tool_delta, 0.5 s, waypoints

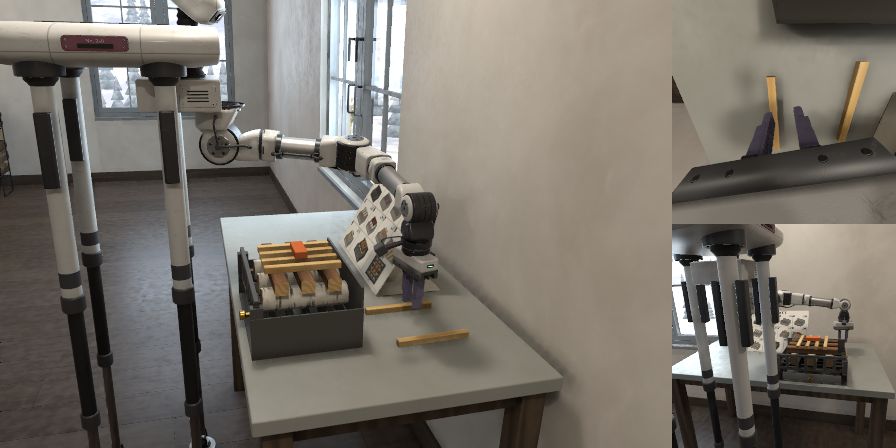R 186 560 1121, -1 100 1, -46 -1 89, 28. Base. Camera 1424, 1 32 95, 100 -2 0

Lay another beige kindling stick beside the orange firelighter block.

R470469563501500522500 B500500500
